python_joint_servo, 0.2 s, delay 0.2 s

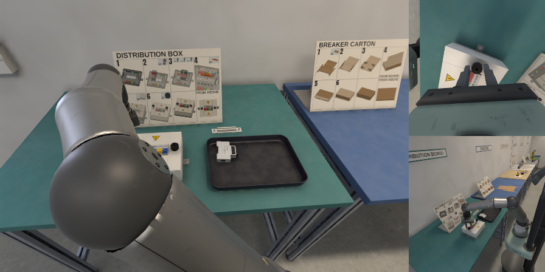R joints -79 34 -57 87 -151 -75 -98, 450 345 100, 0 0 -100, 90 44 0, 32. Torso joints 381. Base. Camera 14 144 547, 72 -5 -69, -8 -100 0
arm.servo_j([-1.370, 0.592, -1.000, 1.523, -2.636, -1.306, -1.716])
arm.gripper.move(0.032)
torso.move(0.381)
base.move(0.000, 0.000, 0.000)

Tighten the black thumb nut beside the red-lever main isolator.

arm.servo_j([-1.375, 0.597, -1.011, 1.520, -2.628, -1.310, -1.840])
arm.gripper.move(0.015)
